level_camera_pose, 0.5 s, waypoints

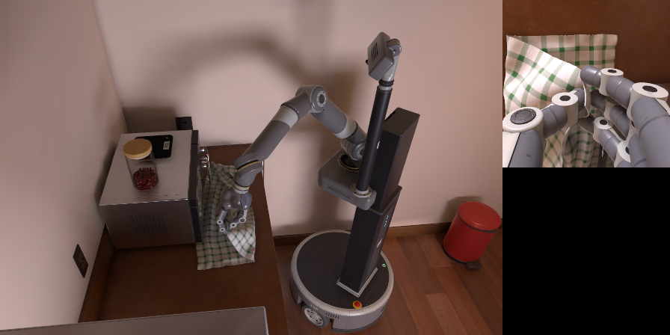R -108 1088 975, -31 94 -12, -94 -32 -9, 0, tips 0 -9 176, 30 2 177, 0 12 181, -30 0 177. Camera 2166, -1 64 77, 100 1 0
R473772494469594488406468491000t500500500i500500500m500500500r500500500

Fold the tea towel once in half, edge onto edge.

R463782488464593492408463489000t500504499m500491497r500500499
